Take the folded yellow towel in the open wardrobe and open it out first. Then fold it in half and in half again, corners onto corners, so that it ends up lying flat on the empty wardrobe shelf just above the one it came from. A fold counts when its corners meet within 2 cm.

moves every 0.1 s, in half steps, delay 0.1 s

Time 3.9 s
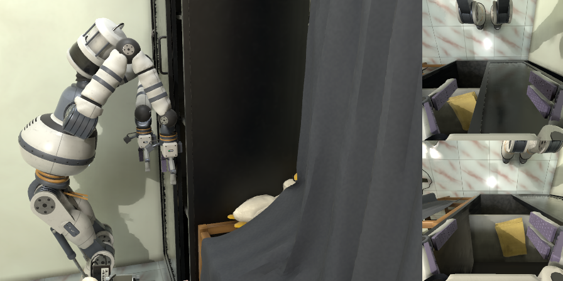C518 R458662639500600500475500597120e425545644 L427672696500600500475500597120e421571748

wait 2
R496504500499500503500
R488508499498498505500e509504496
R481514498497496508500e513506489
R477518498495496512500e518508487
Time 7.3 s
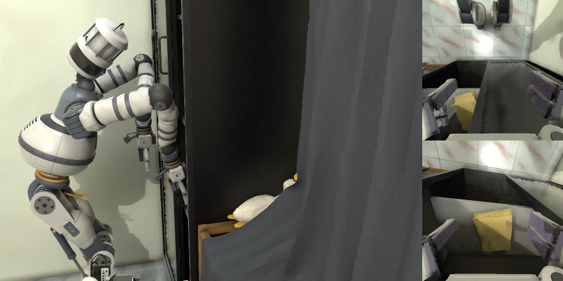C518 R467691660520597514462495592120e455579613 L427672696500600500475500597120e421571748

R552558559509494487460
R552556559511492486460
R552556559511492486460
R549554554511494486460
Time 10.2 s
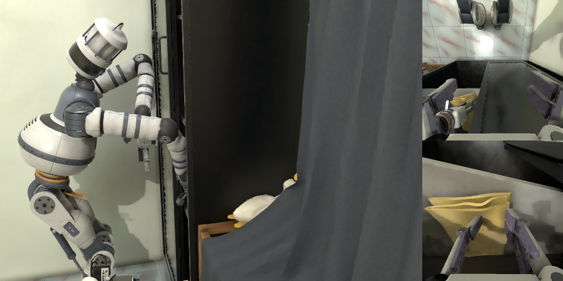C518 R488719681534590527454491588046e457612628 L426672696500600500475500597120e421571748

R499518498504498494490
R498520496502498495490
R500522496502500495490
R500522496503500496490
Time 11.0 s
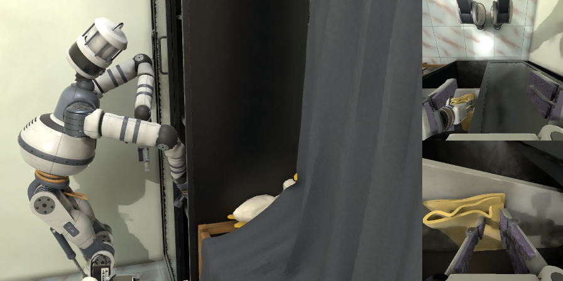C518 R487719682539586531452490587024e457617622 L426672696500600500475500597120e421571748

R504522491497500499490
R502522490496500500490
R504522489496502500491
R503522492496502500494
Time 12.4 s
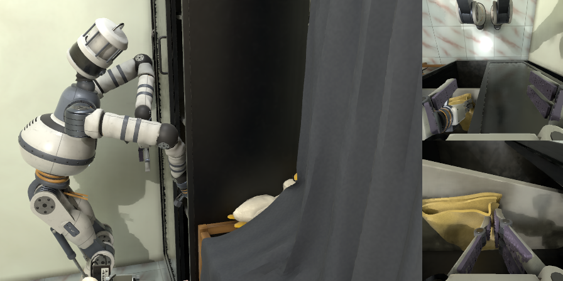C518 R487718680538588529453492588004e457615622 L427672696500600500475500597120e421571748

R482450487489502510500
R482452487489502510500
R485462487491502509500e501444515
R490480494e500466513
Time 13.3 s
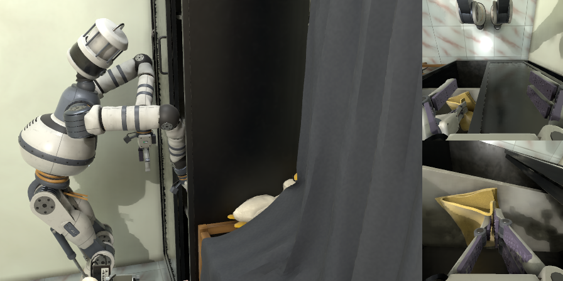C518 R483707677532592521455495589004e458599625 L427671696500600500475500597120e421571748

R479472479496492500500
R456440462493484499500
R449420456491480500500
R451418460488480504500
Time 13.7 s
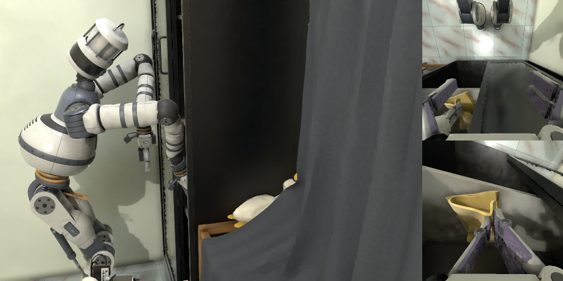C518 R477699672532592521449498586004e458594621 L427672696500600500475500597120e421571748

R455414464487482506500
R456410466486484507500
R458406470484484508500e447378520
R459402471484484508500e432374529
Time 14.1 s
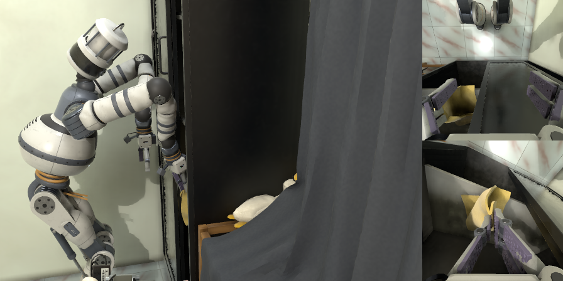C518 R469681665527595517439503579004e453574616 L427672696500600500475500597120e421571748

R462398474484484508500e421380521
R465398475483484506500e425404493
R473400478483484506500e440440452
R479400481486482507500e464478411
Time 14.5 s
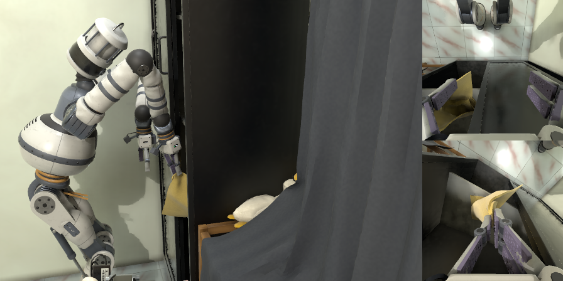C518 R462661660522597510431508572004e439552617 L427672696500600500475500597120e421571748

R487402482487482511500e484510392
R496400482489480510500e496528397
R501404479491478509500e500540411
R507402479492476506500e501542426
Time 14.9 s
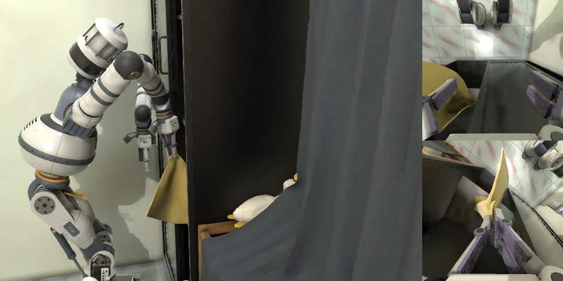C518 R460641656516599505422509562004e434551598 L427672696500600500475500597120e421571748

R509404478493476508500e505542444
R507402479493476508500e508536462
R505408484493476508500e511526481
R504412489494478505500e513520496
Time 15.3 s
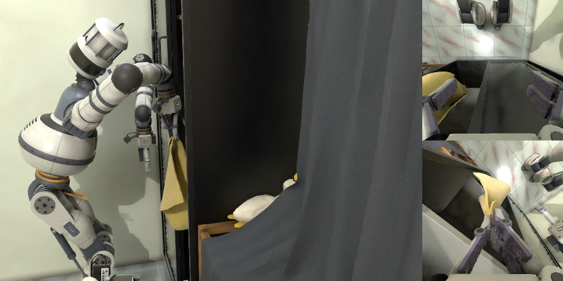C518 R461621652511599504413508548004e434559586 L427672696500600500475500597120e421571748

R502418495496480504500e514514506
R499422498497482504500e514508511
R497426499497482504500e507496514
R496426500496482502500e498482519
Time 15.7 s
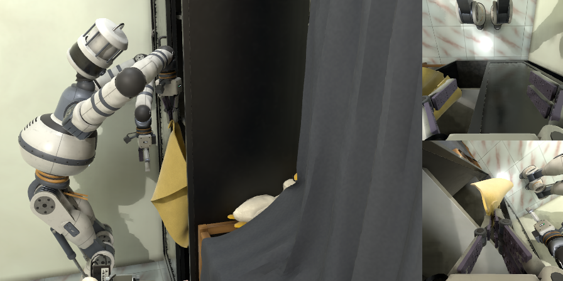C518 R461605651508600503407506536004e436562586 L427672696500600500475500597120e421571748

R495430498496482502500
R493434499496482502500
R493438499499482503500
R493446499499484503500
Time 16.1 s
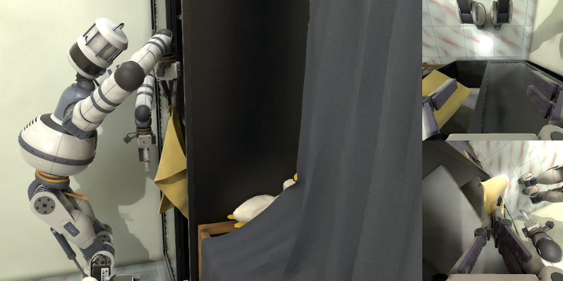C518 R460591650506600502403505524004e435558589 L427672696500600500475500597120e421571748

R495466498498490501500
hold
hold
R500500500
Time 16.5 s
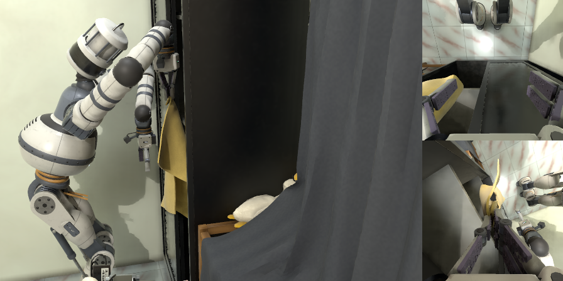C518 R459585650505600501402505519004e434555591 L427672696500600500475500597120e421571748

hold
hold
hold
hold
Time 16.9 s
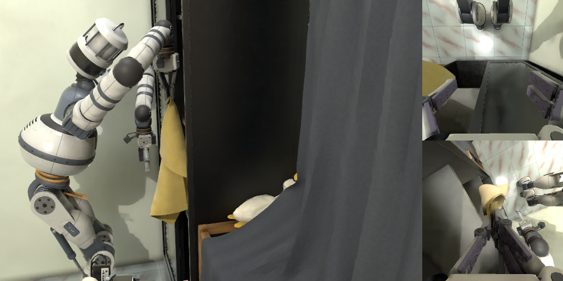C518 R459585650505600501402505519004e434555591 L427672696500600500475500597120e421571748

hold
hold
hold
hold
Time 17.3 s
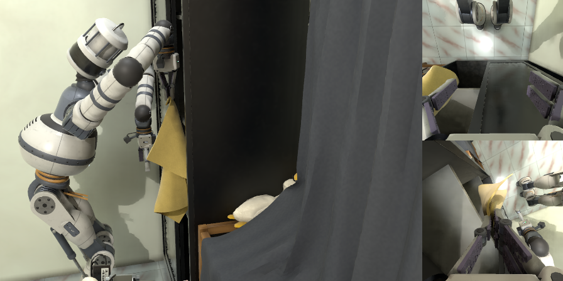C518 R459585650505600501402505519004e434555591 L427672696500600500475500597120e421571748

hold
hold
hold
hold
